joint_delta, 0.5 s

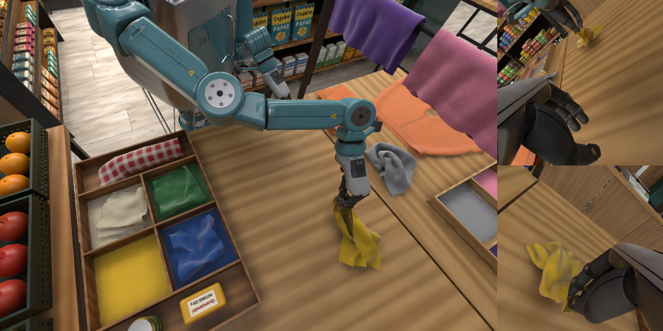R joints 80 8 -66 47 24 -86 84, 698 -187 851, 1 -1 -100, 67 -74 1, 0, tips 14 43 123, 24 52 125, 3 51 124. L joints 16 -1 -47 128 -20 -96 26, 395 5 832, 9 -1 -100, -97 22 -9, 30, tips 15 -24 124, 21 -70 125, 4 -69 125. Torso joints 250. Base. Camera 599 -538 1379, -26 47 -85, 85 53 4

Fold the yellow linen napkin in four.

R437432699427308519415501t504519491i496486494m501494497 L496503509482515511504501t500500500i500500500m500500500 T526 B500500500
